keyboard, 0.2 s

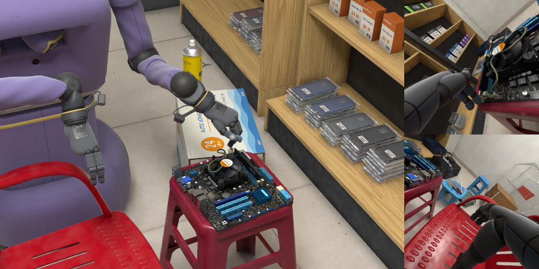R -268 1053 1276, 0 100 0, 38 0 -93, 83, tips 17 -11 104, 26 92 107, 7 92 107. L 82 1109 1453, 29 96 2, -87 26 42, 0, tips 44 -85 67, 26 -39 106, 7 -39 106. Camera 1602, 0 60 80, 100 0 0

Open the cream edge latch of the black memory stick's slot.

L> d3 r17 s3 index 0 -2 1
